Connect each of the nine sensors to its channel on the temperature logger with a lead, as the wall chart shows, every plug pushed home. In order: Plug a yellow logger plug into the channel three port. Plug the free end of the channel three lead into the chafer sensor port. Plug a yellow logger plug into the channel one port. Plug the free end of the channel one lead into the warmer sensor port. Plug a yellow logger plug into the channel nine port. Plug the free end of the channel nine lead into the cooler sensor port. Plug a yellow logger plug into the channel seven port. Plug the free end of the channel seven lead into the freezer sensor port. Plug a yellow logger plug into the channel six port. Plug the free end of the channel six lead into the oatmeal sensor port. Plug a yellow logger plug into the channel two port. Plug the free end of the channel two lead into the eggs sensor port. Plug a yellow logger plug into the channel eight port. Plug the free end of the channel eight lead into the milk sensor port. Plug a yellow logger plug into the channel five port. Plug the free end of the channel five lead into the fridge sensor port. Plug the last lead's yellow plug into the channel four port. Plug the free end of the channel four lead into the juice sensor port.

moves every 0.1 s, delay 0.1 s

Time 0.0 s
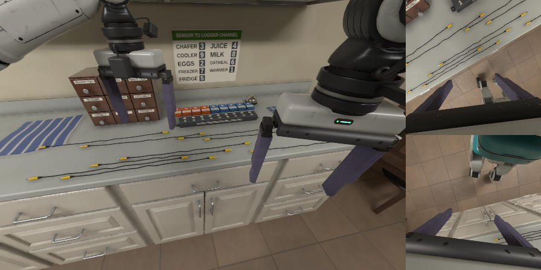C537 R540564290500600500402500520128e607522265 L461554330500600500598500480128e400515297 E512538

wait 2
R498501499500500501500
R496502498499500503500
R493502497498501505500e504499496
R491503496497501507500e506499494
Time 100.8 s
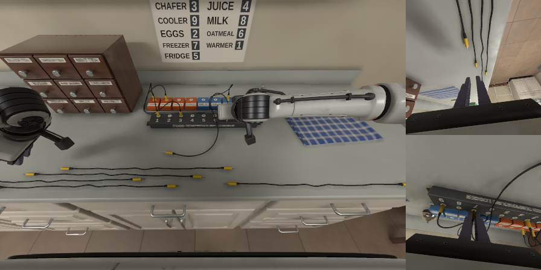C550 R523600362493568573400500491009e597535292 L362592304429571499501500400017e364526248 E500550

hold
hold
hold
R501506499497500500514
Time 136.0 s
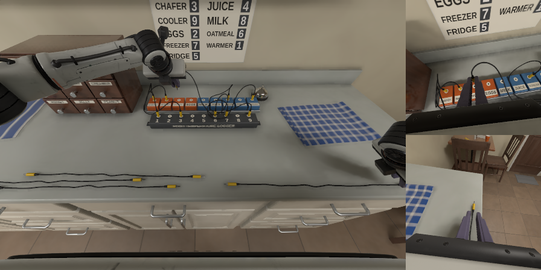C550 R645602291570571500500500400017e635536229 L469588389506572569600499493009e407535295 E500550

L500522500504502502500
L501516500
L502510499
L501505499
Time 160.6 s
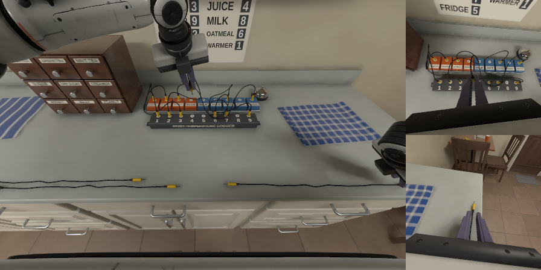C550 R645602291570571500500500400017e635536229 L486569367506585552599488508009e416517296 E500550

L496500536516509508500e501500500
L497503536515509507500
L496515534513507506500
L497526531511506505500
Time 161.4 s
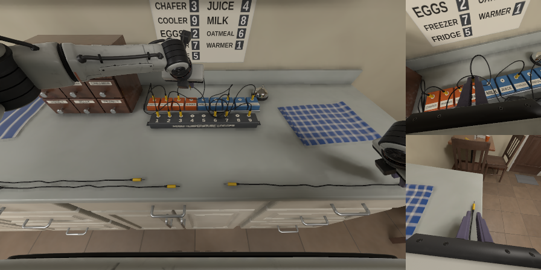C550 R645602291570571500500500400017e635536229 L484588389506570571600500492009e419528299 E500550

L499522500
L499516499
L500510499
L500505500
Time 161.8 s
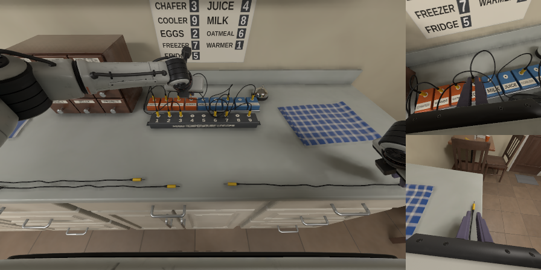C550 R645602291570571500500500400017e635536229 L484594389506570571600500492009e419532299 E500550

L500502500
hold
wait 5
L499503501
L499505501
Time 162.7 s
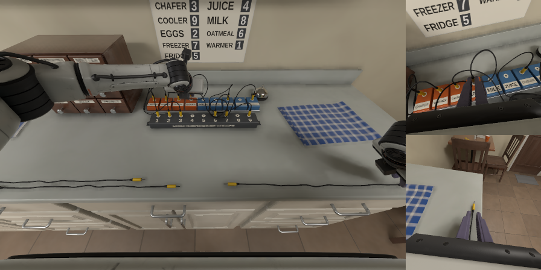C550 R645602291570571500500500400017e635536229 L484595389506570571600500492009e419533299 E500550

L499506501
L500505501
L500505500
L500505500
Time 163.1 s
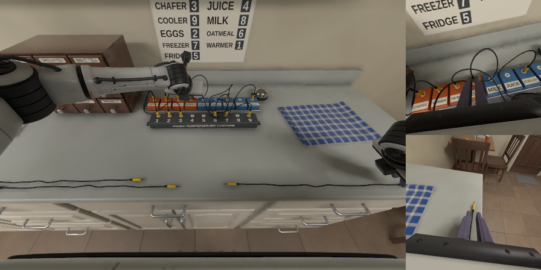C550 R645602291570571500500500400017e635536229 L484597389506570571600500492009e419534300 E500550

hold
hold
hold
L500507500
L500511500
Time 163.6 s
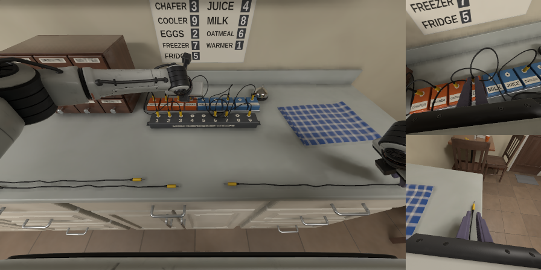C550 R645602291570571500500501400017e635536229 L484598389506570571600500492009e419535300 E500550

L500513500e503503501
L500515500
hold
L500513499
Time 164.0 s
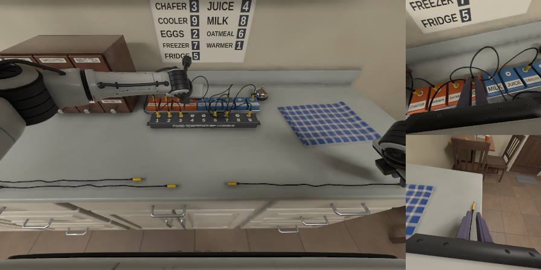C550 R645602291570571500500501400017e635536229 L484599390506568573600500492009e420535300 E500550

hold
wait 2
L499515499
L499517499
hold
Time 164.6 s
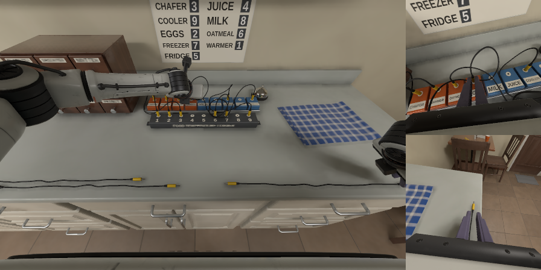C550 R645602291570571500500501400017e635536230 L484600390506568573600500492009e420535300 E500550

hold
hold
L499508499
L499500499
L499494499
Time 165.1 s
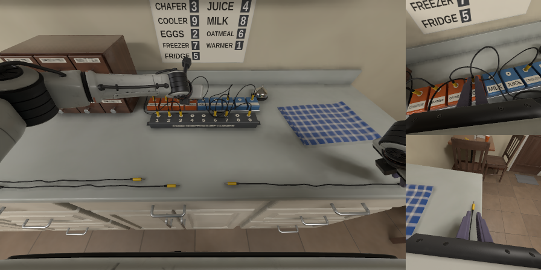C550 R645602291570571500500501400017e635536229 L484599390506568573600500492009e419535300 E500550

L499488499
L499487500
L499492501
L500500505
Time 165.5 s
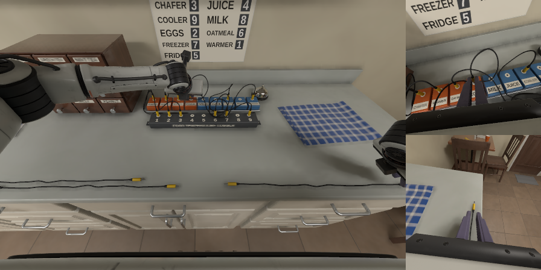C550 R645602291570571500500501400017e635536229 L483595389506570571600500492009e419533300 E500550

L500501508
L500501509
L500501511
L500501510
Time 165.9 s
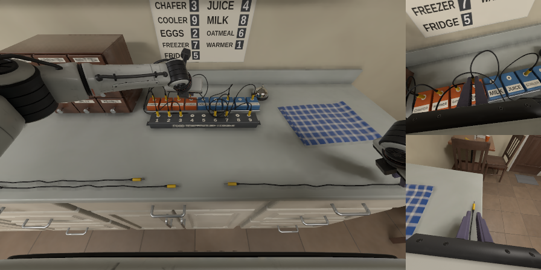C550 R645602291570571500500501400017e635536229 L483596393506570571600500492009e422534300 E500550

L500500507
L500499500e500497500
L500499493e496495499
L500499489e494496499
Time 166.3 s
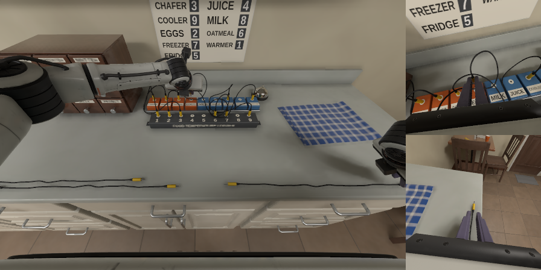C550 R645602291570571500500501400017e635536229 L483596394506570571600500492009e422533300 E500550

L500499488e494497499
L500499491
L500501493
L500501496
